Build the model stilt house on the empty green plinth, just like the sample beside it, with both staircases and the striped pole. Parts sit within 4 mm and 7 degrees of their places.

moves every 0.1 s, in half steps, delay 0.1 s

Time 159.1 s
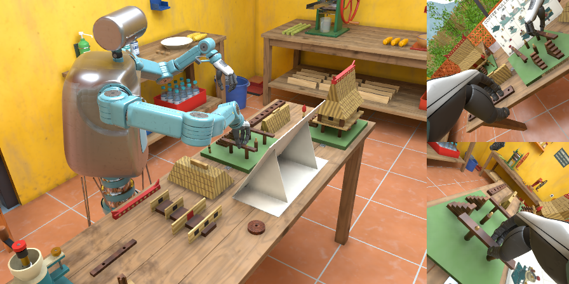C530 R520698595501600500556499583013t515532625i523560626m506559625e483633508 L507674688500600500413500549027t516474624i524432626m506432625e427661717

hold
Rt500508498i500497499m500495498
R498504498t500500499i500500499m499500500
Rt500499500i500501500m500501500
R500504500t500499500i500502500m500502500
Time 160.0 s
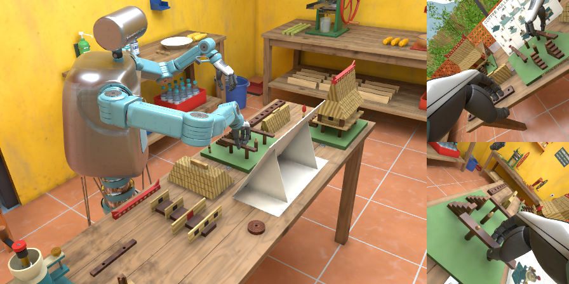C530 R520696595501600500556500583023t515527625i524565626m506564625e483632508 L507674688500600500413500549027t516474624i524432626m506432625e427661717

R466450460500486500500t500497499
R449464432500476500500
R436478416500472500500
R430482411500470502500
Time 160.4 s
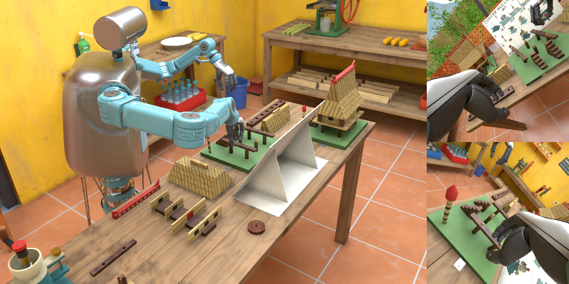C530 R510688583502600500544499590030t515524624i524569626m506569625e475628494 L507674688500600500413500549027t516474624i524432626m506432625e427661717

R430484411500470502500
R430486411500470502500
R428488412498470502500
R428490412498470502500
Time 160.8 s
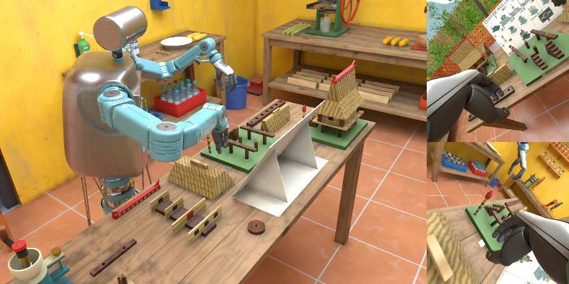C530 R496685564501600500524500597030t515524624i524569626m506569625e459627477 L507674688500600500413500549027t516474624i524432626m506432625e427661717

R430494411500470502500
R431496409500470502500
R431502409500470502500
R431506409500468502500
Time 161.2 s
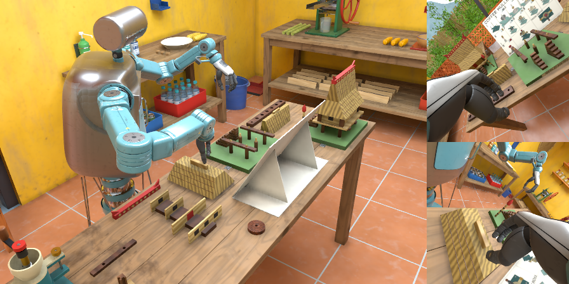C530 R481684546502600500503500600030t515524624i524569626m506569625e438627467 L507674688500600500413500549027t516474624i524432626m506432625e427661717

R429508408500468502500
R428510410498470502500e406500481
R428514412498470502500e408504490
R430518413498470502500e411508497
